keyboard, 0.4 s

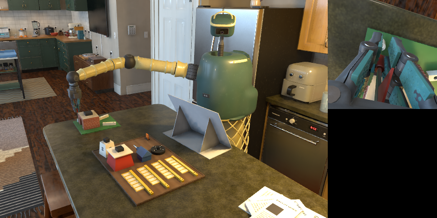R -618 698 1820, -2 100 2, 87 1 50, 12. Base. Camera 797, 0 36 93, 100 0 0

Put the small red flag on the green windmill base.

> f4 x12
